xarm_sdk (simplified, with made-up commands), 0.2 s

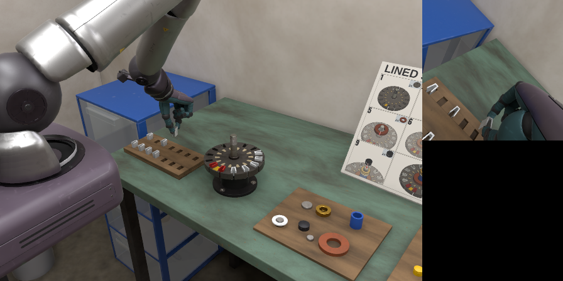R 530 217 92, -2 -1 -100, 98 20 -2, 4, tips 15 33 124, 16 60 125, 6 44 70, -10 40 62, -21 39 56. Base. Camera -128 -538 592, 64 60 -48, 66 -75 -6
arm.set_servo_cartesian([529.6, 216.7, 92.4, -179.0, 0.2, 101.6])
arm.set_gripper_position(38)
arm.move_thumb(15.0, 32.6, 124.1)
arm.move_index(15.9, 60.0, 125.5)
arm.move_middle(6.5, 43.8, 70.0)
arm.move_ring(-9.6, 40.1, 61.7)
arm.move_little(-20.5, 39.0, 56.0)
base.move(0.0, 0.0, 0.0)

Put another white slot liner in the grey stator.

arm.set_servo_cartesian([534.5, 185.4, 115.2, -176.9, 0.0, 121.0])
arm.set_gripper_position(0)
arm.move_thumb(16.2, 46.3, 119.9)
arm.move_index(17.9, 46.8, 121.2)
arm.move_middle(6.5, 43.8, 67.0)
arm.move_ring(-9.6, 40.1, 58.7)
arm.move_little(-20.3, 38.9, 54.8)
